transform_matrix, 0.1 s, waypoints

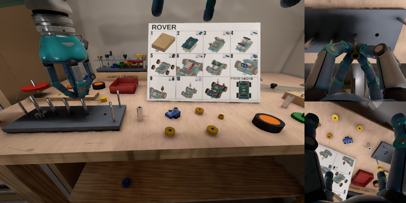R 354 17 247, 0 0 -100, 0 100 0, 126, tips 0 -73 123, 72 0 123, 0 72 123, -72 0 123. L 343 293 89, 0 0 -100, 92 -39 0, 9, tips 0 11 123, 11 0 123, 0 -11 123, -11 0 123. Base. Head 19 29. Camera 163 30 204, 83 29 -48, 33 -94 0
right matrix: -1.000 0.000 -0.002 0.354 0.000 1.000 0.000 0.017 0.002 0.000 -1.000 0.247; gripper: 0.126; thumb: 0.000 -0.073 0.123; index: 0.072 0.000 0.123; middle: 0.000 0.072 0.123; ring: -0.072 0.000 0.123
left matrix: 0.393 0.920 -0.001 0.343 0.920 -0.393 -0.004 0.293 -0.004 0.001 -1.000 0.089; gripper: 0.009; thumb: 0.000 0.011 0.123; index: 0.011 0.000 0.123; middle: 0.000 -0.011 0.123; ring: -0.011 0.000 0.123
base: 0.000 0.000 0.000
head: 0.339 0.504

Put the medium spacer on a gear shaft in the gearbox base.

right matrix: -1.000 0.000 -0.001 0.354 0.000 1.000 0.000 0.018 0.001 0.000 -1.000 0.248
left matrix: 0.393 0.920 0.000 0.342 0.920 -0.393 -0.004 0.292 -0.004 0.001 -1.000 0.085; gripper: 0.000; thumb: 0.001 0.000 0.117; index: -0.006 0.000 0.112; middle: 0.003 0.006 0.114; ring: 0.002 0.000 0.115
